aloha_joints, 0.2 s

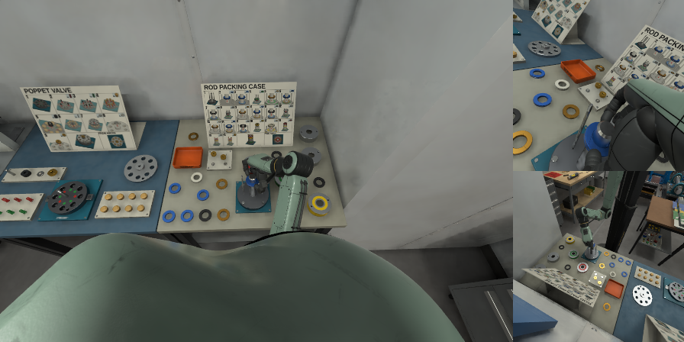R joints -21 5 113 36 -96 -28, 422 289 139, -24 13 -96, 41 91 2, 28, tips 22 24 130, 22 88 131, 8 54 75, -14 51 67. Torso joints 764. Base. Head 34 58. Camera 87 39 880, 44 30 -85, 56 -83 0
[-0.366, 0.080, 1.978, 0.635, -1.672, -0.497, 0.24, 0.022, 0.024, 0.130, 0.022, 0.088, 0.131, 0.008, 0.054, 0.075, -0.014, 0.051, 0.067, 0.764, 0.000, 0.000, 0.000, 0.598, 1.010]

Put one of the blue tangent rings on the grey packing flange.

[-0.301, 0.119, 1.805, 0.782, -1.686, -0.492, 0.11, 0.023, 0.039, 0.124, 0.024, 0.073, 0.125, 0.008, 0.054, 0.075, -0.014, 0.051, 0.067, 0.764, 0.000, 0.000, 0.000, 0.596, 1.010]
